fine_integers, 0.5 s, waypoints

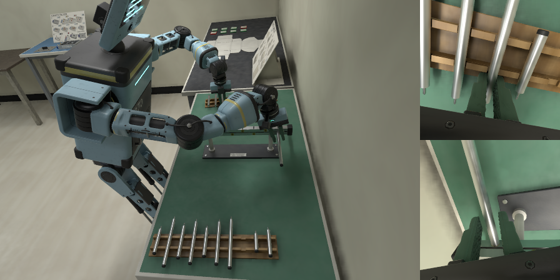R 662 -74 112, 26 0 -97, -97 0 -26, 24. L 389 368 25, 1 0 -100, 99 10 1, 10. Base. Camera 581 -953 808, -17 77 -61, 98 12 -12
66192,-7407,11208,-20779,20779,-2720,2445,38855,36789,2514,20966,23233,118,1046,0,0,0

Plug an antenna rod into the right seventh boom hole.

65716,-7537,12824,-20789,20759,-2728,2446,38879,36430,4807,20870,23329,114,46,-3,-4,0
